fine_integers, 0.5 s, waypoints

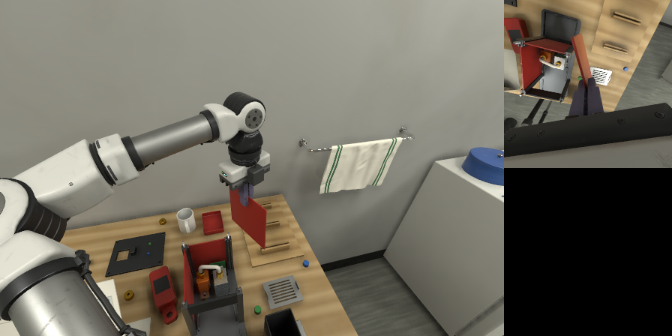R 659 -102 302, 1 -1 -100, 47 -88 1, 2. Base. Camera 256 -20 679, 80 -19 -57, -23 -97 0
65886,-10232,30153,30360,7602,132,226,0,0,0

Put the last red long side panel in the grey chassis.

59168,-5256,31441,31308,241,4,26,-1,22,0
